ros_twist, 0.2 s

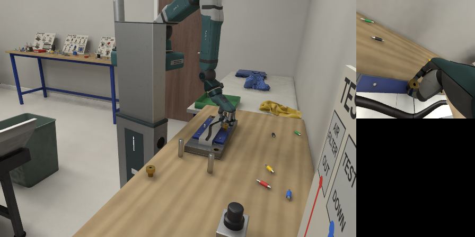R -8 -434 72, 7 -2 -100, -29 -96 0, 14, tips 12 27 124, 15 66 125, 7 45 63. Base. Camera -973 -834 490, 77 53 -36, 58 -82 4

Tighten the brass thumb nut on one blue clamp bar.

twist: {linear: {x: 0.001, y: -0.001, z: -0.004}, angular: {x: -0.03, y: -0.04, z: -0.08}}
gripper: {position: 0.000}
thumb: {thumb_x: 0.000, thumb_y: 0.000, thumb_z: 0.000}
index: {index_x: 0.000, index_y: 0.000, index_z: 0.000}
middle: {middle_x: 0.000, middle_y: 0.000, middle_z: 0.000}
cmd_vel: {linear: {x: 0.000, y: 0.000}, angular: {z: 0.00}}
